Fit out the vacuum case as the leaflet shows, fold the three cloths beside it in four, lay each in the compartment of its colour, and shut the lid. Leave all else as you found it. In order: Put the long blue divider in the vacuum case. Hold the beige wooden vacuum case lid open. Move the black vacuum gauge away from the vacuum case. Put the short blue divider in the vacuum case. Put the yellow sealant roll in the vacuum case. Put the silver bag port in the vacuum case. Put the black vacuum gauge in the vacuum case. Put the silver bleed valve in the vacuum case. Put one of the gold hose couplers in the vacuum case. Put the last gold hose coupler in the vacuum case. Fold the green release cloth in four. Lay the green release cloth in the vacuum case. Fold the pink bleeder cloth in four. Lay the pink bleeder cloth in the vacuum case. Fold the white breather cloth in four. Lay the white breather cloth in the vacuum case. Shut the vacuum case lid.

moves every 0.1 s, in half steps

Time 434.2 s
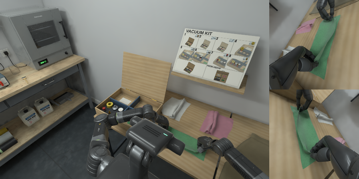C537 R588719378500600500485500599000t515539625i522552626m504551626r488547621l472549610e620664280 L536720417499600500401499485000t517457624i521443625m505450627r487453622l473451609e436686411

R494506492 L496506494
R496504494 L496504496
hold
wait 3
Rt503529486i498483492m501493495r499503501l500503500 Lt500483492i500508496m499506496r500498500l499498500
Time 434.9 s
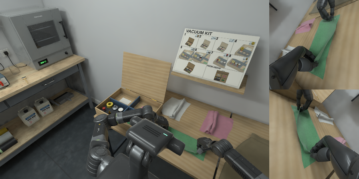C537 R588720377500600500485500599000t515539625i522552626m504551626r488547621l472549610e620664280 L535721417499600500401499485000t517457624i521443625m505450627r487453622l473451609e435687411

Rt502511494i499498497m500504498r499512501l498511501 Lt499499498i500499499m499494499r499489501l498491501
Rt501491499i500513500m500516500r500516501l500520500 Lt498515500i500490500m499483499r499480500l498480501
Rt501484500i501517501m500513500r500517500 Lt498520501i500488501m501484500r500483500l500480500
Rt500480500i501518499m500517500r501510499 Lt498521501i500488501m500486500r501491499l501487499
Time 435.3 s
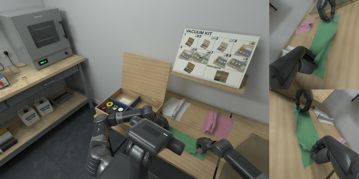C537 R588720377500600500485500599013t516534624i521562626m504563625r487562622l471566610e620664280 L535721417499600500401499485016t516467624i521435625m504437625r487436622l471434610e435687411

Rt499488500i500509499m500508499r500508499l501507499 Lt499510500i500495500m500493500r501493499l502494499
Rt500496500i500502499m500504500
Lr500496500
Ll500499500
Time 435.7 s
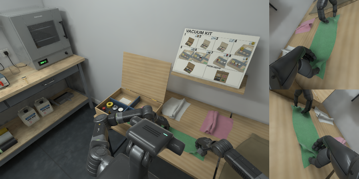C537 R588720377500600500485500599032t515523624i521570625m504570625r487570621l472573609e620664280 L535721417499600500401499485032t515477624i521430625m504430626r487429622l473428609e435687411

Rt500501500r500501500
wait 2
R500492496 L494492496
R500486496 L486488496
R500482494 L482486496
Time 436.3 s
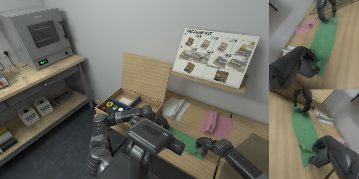C537 R588718377500600500485500599031t515524624i521570625m504570625r487571621l472573609e620664279 L534719416499600500401499485032t515477624i521430625m504430626r487429622l473428609e434686411

R498482494 L482486496
R500476494 L484478496
R500470496e500482500 L488470496
R500466494 L488468496
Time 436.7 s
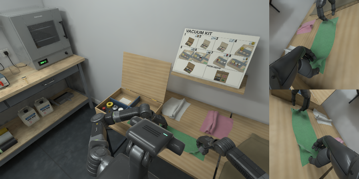C537 R588713376500600500485500599031t515524624i521570625m504570625r487571621l472573609e620661278 L531715416499600500401499485032t515477624i521430625m504430626r487429622l473428609e431684411

R500466494 L488468496
R500462496 L490462498
R498460498 L494458498
R498460498 L498456498
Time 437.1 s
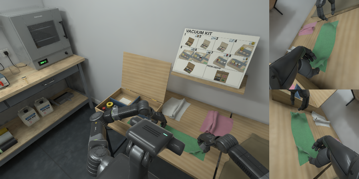C537 R588706375500600500485500599031t515524624i521570625m504570625r487571621l472573609e620658278 L529707416499600500401499485032t515477624i521430625m504430626r487429622l473428609e430681412

R498462498 L498460498
R500472500 L498472500e502484504
Le500490502
hold
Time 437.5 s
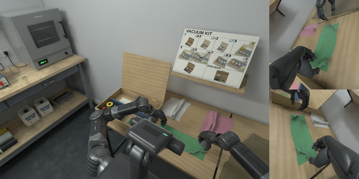C537 R588702375500600500485500599031t515524624i521570625m504570625r487571621l472573609e620656278 L529703416499600500401499485032t515477624i521430625m504430626r487429622l473428609e431678412

L500500498
hold
R488498506500496500500t500494500i500506500m500506500r500506500l500506500 L490488502500502500500
R472496522500488500500t500490500i500510500m500511500r500510500l500510500 L474468510500508500500
R458496534500480500500 L460454516500510498500
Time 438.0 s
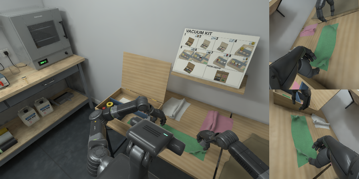C537 R586702378500600500481500598041t515519624i521575625m504575625r487576622l472578609e620656281 L527701417498600500401499487032t515477624i521430625m504430626r487429622l473428609e430677412

R454496538500478500500e488494556 L456450518500510498500
R454496538500480500500 L456452518500512500500
R456494538500480500500 L458450520500512502500
R450500542500476500500 L456456524500512500500
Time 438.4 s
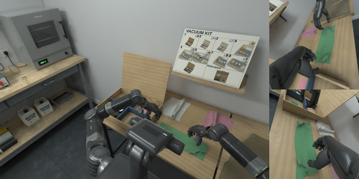C537 R576701386500600499466501594051t515514624i521580625m504581625r487580621l472582609e617656292 L518691421499600500400499495032t515477624i521430625m504430626r487429622l473428609e424673412

R440506550502472500500 L452468528500512500500
R432510558502470500500 L446476534500512500500
R430508562502468500500e458512584 L446478538500512500500
R432508562500468500500e452512582 L446478538500512500500
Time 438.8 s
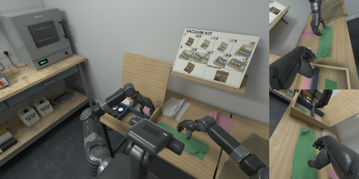C537 R565703396500600500450500586052t515514624i521580625m504581625r487580621l472582609e611658308 L509686427499600500400499503032t515477624i521430625m504430626r487429622l473428609e418671410

R432510560500468500500e446516582 L446476536500512502500
R432512560502468500500e440520580 L446476534500512502500
R432510562502468500500e430520580 L448476534500512500500
R440514554502472500500e432518568 L458480528500508500500
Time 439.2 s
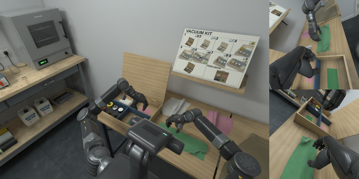C537 R549706412500600499429501570052t515514624i521580625m504581625r487580621l472582609e598662325 L496681437499600500401499513032t515477624i521430625m504430626r487429622l473428609e415669409

R454520538502480500500 L476488514
R468526526500486500500 L492496502
R472526524500488502500 L498496500
R478520518502492502500
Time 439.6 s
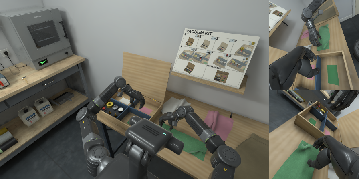C537 R541711419500600499420500561052t515514624i521580625m504581625r487580621l472582609e588666334 L493680439499600500401499514032t515477624i521430625m504430626r487429622l473428609e414668408

R488510508502496500500
R498498500
hold
hold
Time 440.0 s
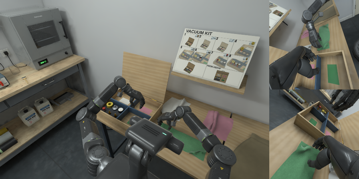C537 R539712421500600500419500559052t515514624i521580625m504581625r487580621l472582609e586667335 L493680439499600500401499514032t515477624i521430625m504430626r487429622l473428609e414668408

hold
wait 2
R502496496
hold
hold
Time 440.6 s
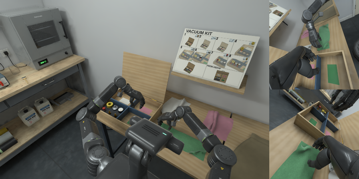C537 R539712421500600500419500559052t515514624i521580625m504581625r487580621l472582609e586667335 L493680439499600500401499514032t515477624i521430625m504430626r487429622l473428609e414668408

hold
R500510498
R500522498
R498528496502500502500
R498526496
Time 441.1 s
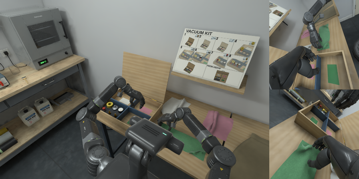C537 R539716421499600500419499559052t515514624i521580625m504581625r487580621l472582609e586669335 L493680439499600500401499514032t515477624i521430625m504430626r487429622l473428609e414668408

R500524496
R500522498
R500512498
hold
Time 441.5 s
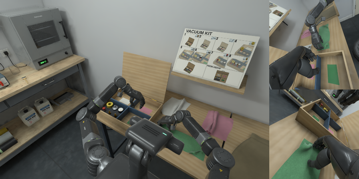C537 R539721421499600500419499559052t515514624i521580625m504581625r487580621l472582609e586672335 L493680439499600500401499514032t515477624i521430625m504430626r487429622l473428609e414668408

hold
R502498498
R502502498
R500504498
R500506496
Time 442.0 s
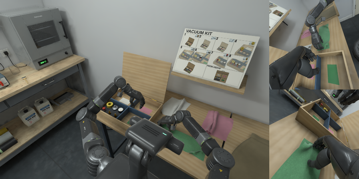C537 R539721421499600501419499559052t515513624i521580625m504581625r487580621l472582609e585672335 L493680439499600500401499514032t515477624i521430625m504430626r487429622l473428609e414668408

R500508496
hold
hold
hold
R500506496
Rt500500501
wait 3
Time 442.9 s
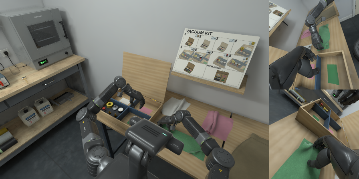C537 R539721421499600501419499559052t515513625i521580625m504581625r487580621l472582609e585672335 L493680439499600500401499514032t515477624i521430625m504430626r487429622l473428609e414668408

hold
R500506496500500500500
R500506496498500500500
R500506496498500500500
hold
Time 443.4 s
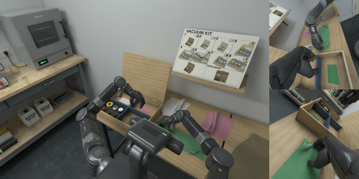C537 R539721421500600500420500559052t515513625i521580625m504580625r487580621l472582609e585672335 L493680439499600500401499514032t515477624i521430625m504430626r487429622l473428609e414668408

Rt500500499
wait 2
R500506496
Ri500501500
hold
Rt501501500
hold
Rm501500501
Rt500504501i500497501m500497501r500497500l500496500
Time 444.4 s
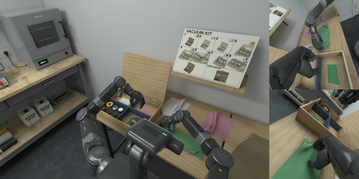C537 R539721421499600500420500559052t515513624i521580625m504580625r487580621l472582609e585672335 L493680439499600500401499514032t515477624i521430625m504430626r487429622l473428609e414668408

Rt500505500i500495500m500495500r500495500l500494500
Rl500494500
Rt500505500i500494500m500495500r500495500l500494500 L502498496
Ri500495500m500495500r500495500l500494500
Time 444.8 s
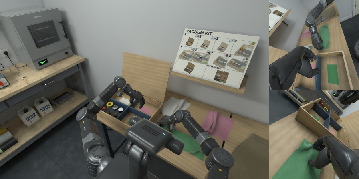C537 R539721421499600500420500559045t515516624i521576625m504576625r487576622l472577609e585672335 L493680439499600500401499514032t515477624i521430625m504430626r487429622l473428609e414668408

Rt500504500i500495500r500495500l500494500
R502506496t500505500i500494500m500495500r500495500l500494500
Ri500494500m500495500r500495500l500495500
Rt500505500i500494500r500495500l500495500
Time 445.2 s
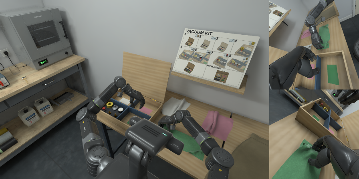C537 R539721421499600500420500559036t515519624i521571626m504570625r487569622l472568609e585672335 L493680439499600500401499514032t515477624i521430625m504430626r487429622l473428609e414668408

Rt500505500i500494500m500495500r500495500l500495500
Rt500506500i500494500m500495500r500495500l500495500
Rt500506500i500494500r500495500l501495500
R500504496t500506500i500494500m500495500r500495500l501495500
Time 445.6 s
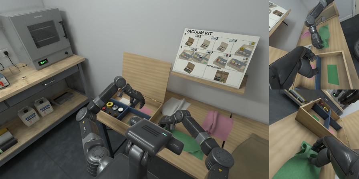C537 R539721421499600500420500559026t515523625i521564626m504564625r487563622l472562609e585672335 L493680439499600500401499514032t515477624i521430625m504430626r487429622l473428609e414668408

Rt500507500i500493500m500495500r500495500l500495500
R500506496t500507499i500493499m500495500r500495500l500495500
Rt500507499i500493499m500495500r500495500l500495500
Rt500507500i500494500m500495500r500495500l500495500
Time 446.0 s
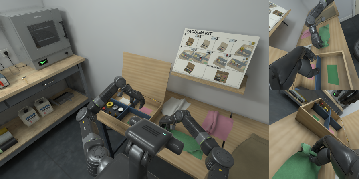C537 R539721421500600500420500559014t515529624i521557625m504559625r487557622l472556609e585672335 L493680439499600500401499514032t515477624i521430625m504430626r487429622l473428609e414668408

R500504496i500495500m500495500r500495500l500495500
Rt501506500i500494500m500495500r500495500l500495500
Rt501506500i500493499m500494500r500494500l500496500
Rt501504499i500493498m500494499r500494500
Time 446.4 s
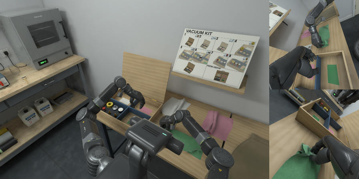C537 R539721421500600500420500559006t515532625i521553626m504554626r487551622l472550609e585672335 L493680439499600500401499514032t515477624i521430625m504430626r487429622l473428609e414668408

R500506496m500494499
Rt501511497m500497498
Rt502520495i499492497m501496498
Rt503528491i498488495m501495497
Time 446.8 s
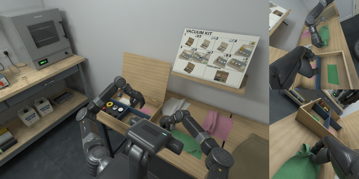C537 R539721421500600500419500559002t515534625i522550626m504551626r487547622l472549609e585672335 L493680439499600500401499514032t515477624i521430625m504430626r487429622l473428609e414668408

Rt503527489i498486494m501494496
R502506496
Rt503525490m500493497
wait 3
R502502496500500498500
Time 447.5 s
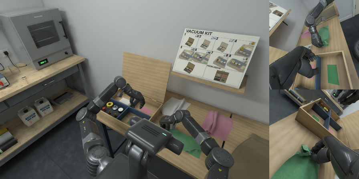C537 R539721421499600500419500559000t515536625i521551626m504551626r487548622l472549609e585672335 L493680439499600500401499514032t515477624i521430625m504430626r487429622l473428609e414668408

R502496496
R502492496
R500490494
R496502490502500500500
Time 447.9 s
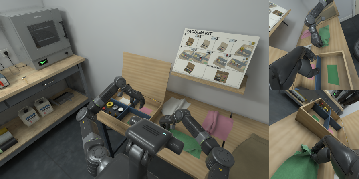C537 R539720421500600500419501559000t515536625i521551626m504551626r487548622l472549609e585671335 L493680439499600500401499514032t515477624i521430625m504430626r487429622l473428609e414668408

R492516486
R492528484
R492534482
R490544480
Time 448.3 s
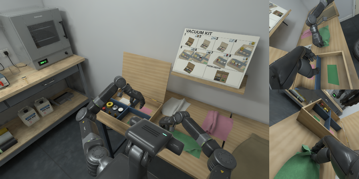C537 R538721419500600502420499560000t514536625i521551626m504551626r487548622l472549609e587673334 L493679439499600500401499514032t515477624i521430625m504430626r487429622l473428609e414668408

R490556478
R488568474
R486580472
R502500502500500500500
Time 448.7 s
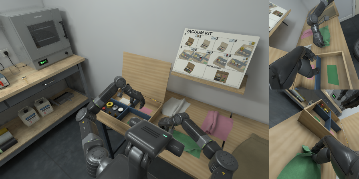C537 R536721418501600505420498560000t510536624i521549625m503552625r487549623l472549609e588673333 L493679438499600500401499514032t515477624i521430625m504430626r487429622l473428609e414668408

hold
hold
hold
hold
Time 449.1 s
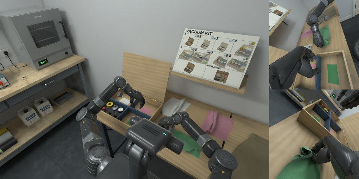C537 R537721419501600504420498560000t511537624i521550625m504552626r487549623l472549609e588673333 L493680439499600500401499514032t515477624i521430625m504430626r487429622l473428609e414668408

hold
hold
R500498498
R500492496
R500488496
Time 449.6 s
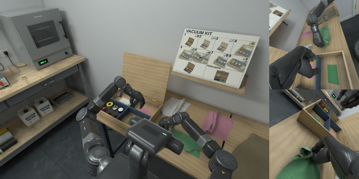C537 R537721419501600504420498560000t511537624i521550625m504552626r487549623l472549609e588673333 L493680439499600500401499514032t515477624i521430625m504430626r487429622l473428609e414668408

R502484498
R506478498500500502500
R510472498500500504500
R512470496498500506500e504484498
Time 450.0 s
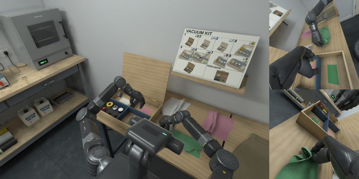C537 R538717419499600504420497560000t511537624i521550625m504552626r487549623l472549609e589672333 L493680439499600500401499514032t515477624i521430625m504430626r487429622l473428609e414668408

R512470496498498506500m501492496
R512470498500498504500
R512472498500500504500 L500500498
R508480496
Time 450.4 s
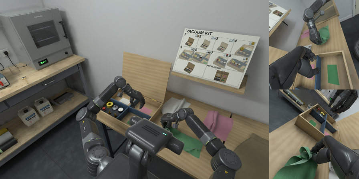C537 R540711419496600503420495559000t511537624i521550625m504552626r487549623l472549609e590669332 L493680439499600500401499514032t515477624i521430625m504430626r487429622l473428609e414668408

R504492496
hold
hold
R510490492502500504500
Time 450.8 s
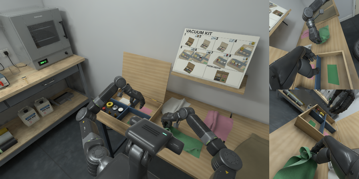C537 R541710418495600503420494559000t511537624i521550625m504552626r487549623l472549609e590669332 L493680439499600500401499514032t515477624i521430625m504430626r487429622l473428609e414668408

R520484486506500508500
R526480482508500510500
R522482480506500510500
R522482482506500510500
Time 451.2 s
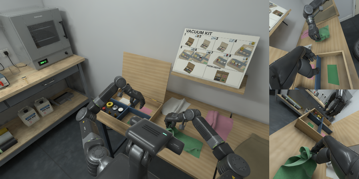C537 R545706415488599508421486559000t511537624i521550625m504552626r487549623l472549609e595671327 L493680439499600500401499514032t515477624i521430625m504430626r487429622l473428609e414668408

R522482482506500508500
R526484482508500510500
R528490480508500512500
R528494478508500512500
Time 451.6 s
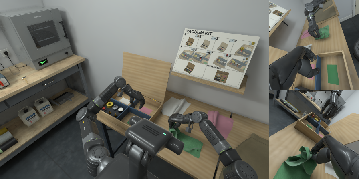C537 R550704412481597514422477558000t511537624i521550625m504552626r487549623l472549609e600674321 L493680439499600500401499514032t515477624i521430625m504430626r487429622l473428609e414668408

R528492478508500512500
R528492478508500512500e520514470
R528492478508500512500
R528492478508500512500
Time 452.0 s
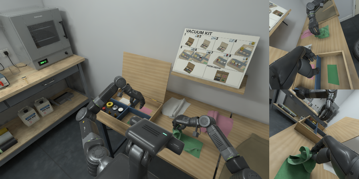C537 R555702408474595519424468557000t511537624i521550625m504552626r487549623l472549609e605677314 L493680439499600500401499514032t515477624i521430625m504430626r487429622l473428609e414668408

R530494478508500512500
R532500478510500512500
R534506476510500514500
R532510474510500514500
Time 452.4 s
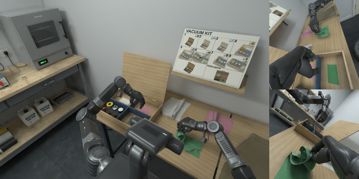C537 R562703404465590526428456554000t511537624i521550625m504552626r487549623l472549609e608683306 L493680439499600500401499514032t515477624i521430625m504430626r487429622l473428609e414668408

R532510474510500514500
R534510474510500516500
R534512474510498516500
R530516476508498512500e502524472
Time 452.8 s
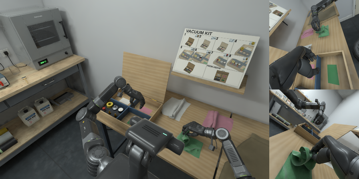C537 R569705399455583532433445550000t511537624i521550625m504552626r487549623l472549609e609690299 L493680439499600500401499514032t515477624i521430625m504430626r487429622l473428609e414668408

R524520480506500510500e502520478
R522522482506500510500e498522478
R522522482506500510500
R522522482506500508500
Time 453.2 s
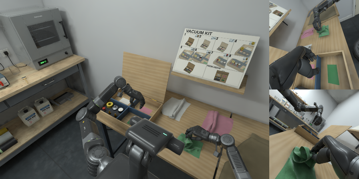C537 R573710396450579536437438547000t511537624i521550625m504552626r487549623l472549609e609695294 L493680439499600500401499514032t515477624i521430625m504430626r487429622l473428609e414668408

R520520482506500508500
R512512488
R506504494
hold
hold
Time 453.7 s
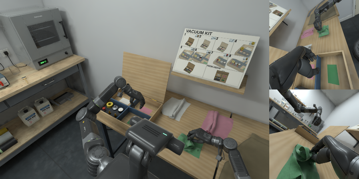C537 R575712394448576537439436546000t511537624i521550625m504552626r487549623l472549609e608698292 L493680439499600500401499514032t515477624i521430625m504430626r487429622l473428609e414668408

R504504494502500502500
R508510490
R510514488504500504500
R510510490504500504500
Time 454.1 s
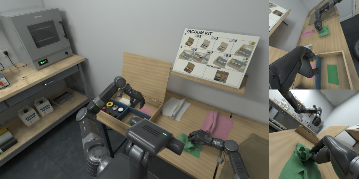C537 R577715392446574539440433544000t511537624i521550625m504552626r487549623l472549609e608699290 L493680439499600500401499514032t515477624i521430625m504430626r487429622l473428609e414668408

R510512490
R510508490
R510508490
R508506492
